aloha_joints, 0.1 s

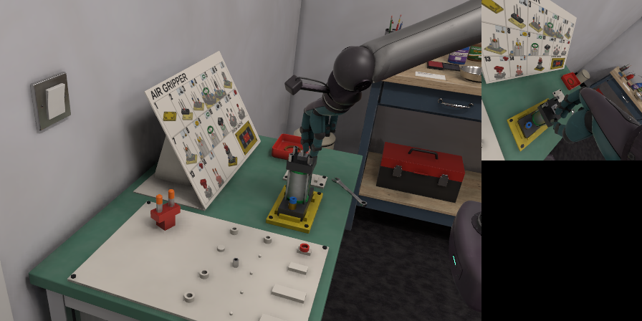R joints 17 7 31 111 -46 60 97, 470 -18 170, -1 1 -100, 49 -87 -1, 14, tips 15 32 124, 24 61 125, 7 61 125, -10 40 66, -22 39 59. Torso joints 634. Base. Camera 344 881 588, 27 -85 -46, -94 -33 6
[0.294, 0.130, 0.534, 1.940, -0.796, 1.049, 1.687, 0.14, 0.015, 0.032, 0.124, 0.024, 0.061, 0.125, 0.007, 0.061, 0.125, -0.010, 0.040, 0.066, -0.022, 0.039, 0.059, 0.634, 0.000, 0.000, 0.000]

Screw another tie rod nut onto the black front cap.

[0.402, -0.009, 0.485, 2.071, -0.630, 0.634, 1.068, 0.14, 0.015, 0.032, 0.124, 0.024, 0.061, 0.125, 0.007, 0.061, 0.125, -0.010, 0.040, 0.066, -0.021, 0.039, 0.059, 0.634, 0.000, 0.000, 0.000]
